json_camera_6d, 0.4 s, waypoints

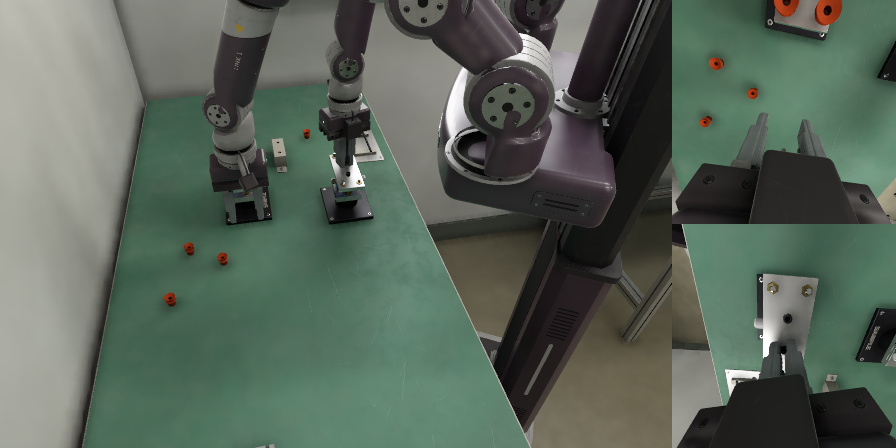R 18 -140 1061, 1 73 68, -90 30 -31, 9. L -167 -23 916, 0 73 68, 98 -13 14, 40. Base. Camera 1554, -1 -73 -68
{"right": {"position": [0.018, -0.140, 1.061], "rotation": [0.434, 0.612, -0.661, -0.901, 0.302, -0.312], "gripper": 0.009}, "left": {"position": [-0.167, -0.023, 0.916], "rotation": [-0.188, -0.671, 0.717, 0.982, -0.130, 0.136], "gripper": 0.040}, "base": [0.000, 0.000, 0.000]}

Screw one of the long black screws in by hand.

{"right": {"position": [0.018, -0.140, 1.062], "rotation": [-0.024, 0.681, -0.731, -1.000, -0.009, 0.025], "gripper": 0.006}, "left": {"position": [-0.167, -0.022, 0.916], "rotation": [-0.188, -0.671, 0.718, 0.982, -0.130, 0.136], "gripper": 0.040}, "base": [0.000, 0.000, 0.000]}
